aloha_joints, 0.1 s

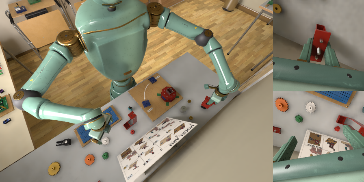R joints 85 56 -83 107 120 -110 46, 452 -279 231, 0 0 -100, -64 77 0, 110. L joints 84 40 -102 51 119 -83 59, 573 399 110, 0 0 -100, -41 91 0, 27. Torso joints 389. Base. Camera 666 -204 913, -44 23 -87, 48 88 -1
[1.461, 0.704, -1.776, 0.897, 2.077, -1.447, 1.029, 0.25, 1.491, 0.978, -1.456, 1.873, 2.093, -1.917, 0.811, 1.00, 0.389, 0.000, 0.000, 0.000]

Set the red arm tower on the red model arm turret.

[1.513, 0.733, -1.789, 0.956, 2.098, -1.489, 1.072, 0.16, 1.489, 0.978, -1.456, 1.873, 2.091, -1.915, 0.810, 1.00, 0.390, 0.000, 0.000, 0.000]
